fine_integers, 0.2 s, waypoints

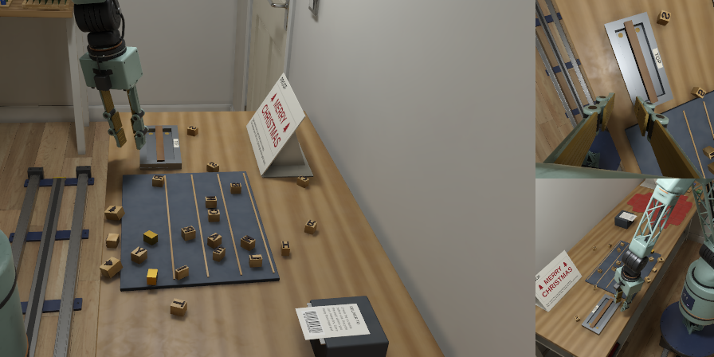R 588 18 74, 16 -9 -98, 21 -97 12, 45. Base. Camera -504 -966 820, 77 40 -51, 50 -86 7
58780,1808,7405,30055,3332,2285,4511,0,0,0

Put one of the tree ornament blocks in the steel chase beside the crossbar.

56570,2267,7446,29826,1762,2397,4510,-2,1,4
